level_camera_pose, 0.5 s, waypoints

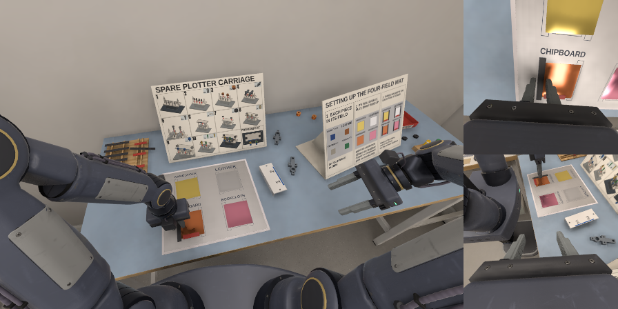R 287 494 262, -73 68 -5, -5 1 100, 65. L -175 647 248, 6 100 1, 97 -6 22, 20. Base. Head -3 50. Camera 664, 0 77 64, 100 0 0
R572624315427568495495501600065 L456662312506600501597494522020 B500500500 E500500

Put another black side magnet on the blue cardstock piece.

L450654316506600501600494507020
